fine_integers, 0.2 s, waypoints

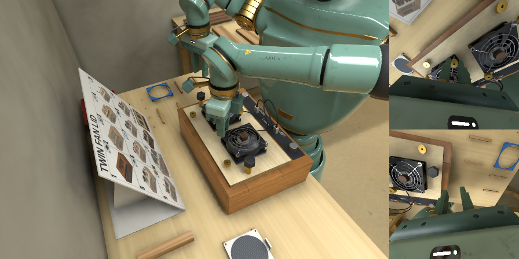R 371 -206 204, 0 0 -100, 5 -100 0, 28. L 483 -5 165, 0 0 -100, -93 -38 0, 17. Base. Camera 844 323 660, -44 -55 -71, -74 68 -6
37076,-20600,20437,-31377,-797,36,2845,48311,-499,16469,-26052,17508,4,1658,0,0,0

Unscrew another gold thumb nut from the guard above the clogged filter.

37080,-20615,20438,-31376,-838,-45,2845,48331,-610,16509,-31031,4768,32,0,32,-2,6
